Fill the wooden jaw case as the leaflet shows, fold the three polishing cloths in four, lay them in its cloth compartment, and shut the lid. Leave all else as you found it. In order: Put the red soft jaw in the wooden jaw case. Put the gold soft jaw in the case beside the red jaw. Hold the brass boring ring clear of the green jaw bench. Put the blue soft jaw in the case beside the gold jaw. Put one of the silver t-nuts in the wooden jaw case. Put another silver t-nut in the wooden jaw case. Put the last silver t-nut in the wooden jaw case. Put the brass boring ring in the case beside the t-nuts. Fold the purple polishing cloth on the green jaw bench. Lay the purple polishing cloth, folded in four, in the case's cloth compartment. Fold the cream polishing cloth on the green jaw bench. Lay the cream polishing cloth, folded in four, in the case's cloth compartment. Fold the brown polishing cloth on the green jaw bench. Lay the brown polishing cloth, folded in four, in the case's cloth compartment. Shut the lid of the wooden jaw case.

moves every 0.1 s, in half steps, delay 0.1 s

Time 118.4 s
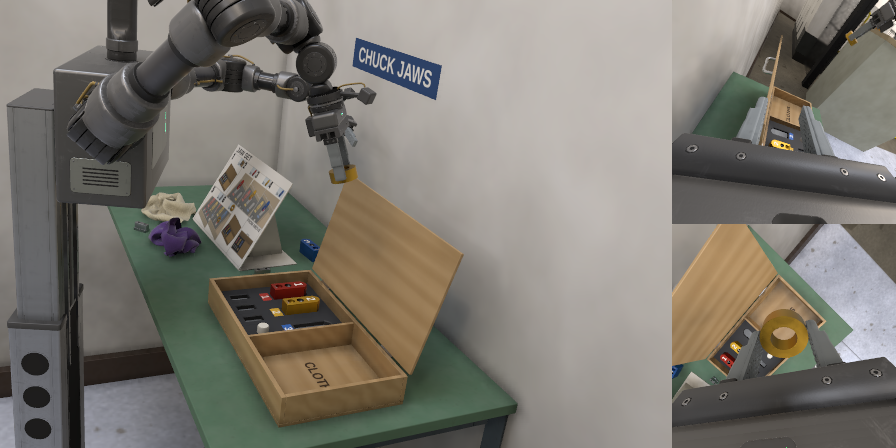C521 R517598569534594494483500401053e465521521 L522614703533525409412474461040e431590774

R501498508 L486498525500496500500 B499500493
R503500508500498500500 L489500519500496500500 B499500495
R503498508 L489498515 B500500496
R501498508500498500500 L491500513500498500500
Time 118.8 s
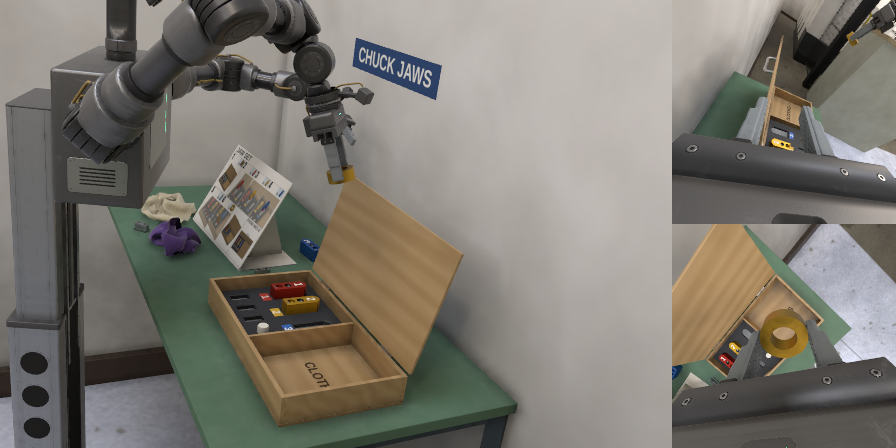C521 R516598568534594494482500402053e463521520 L521614705534525409412474460040e429590775

R502498508 L493500512500498500500
R502498508 L495500510
R502498506 L494498508
hold
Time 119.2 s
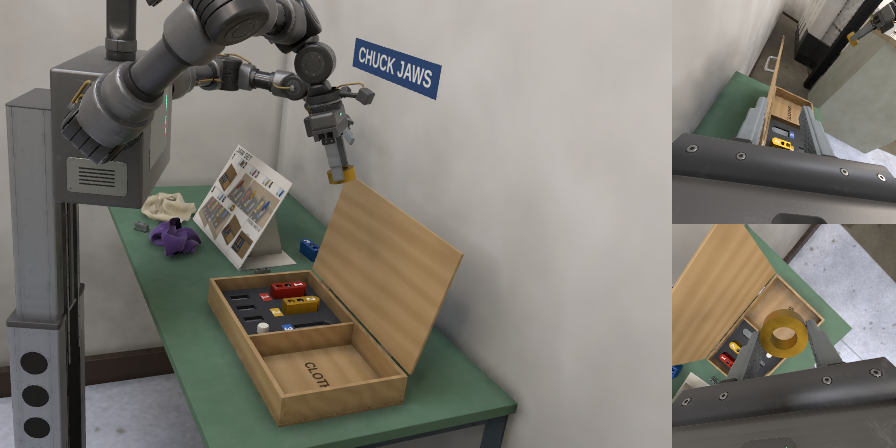C521 R516598569534594494482500402053e463521521 L521614707535525410413474459040e428590776

hold
L500500498
hold
hold
